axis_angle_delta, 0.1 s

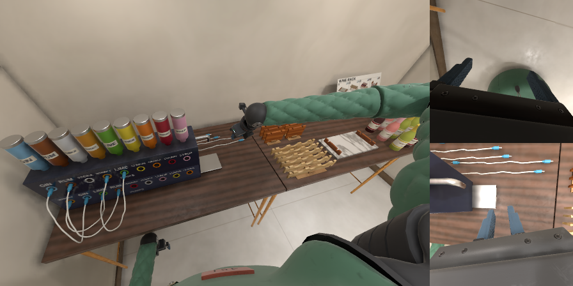R 651 -282 1069, 45 12 -88, 25 -97 -1, 26. L 439 243 429, 0 0 -100, 0 -100 0, 110. Base. Camera 135 -27 1613, 66 -19 -72, -28 -96 0

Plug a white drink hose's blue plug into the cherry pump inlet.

right position: 2.6 -2.7 -0.4; rotation: 0.01 0.00 1.00 5.3
left position: 0.0 0.0 0.0
base: 0.0 0.0 0.0
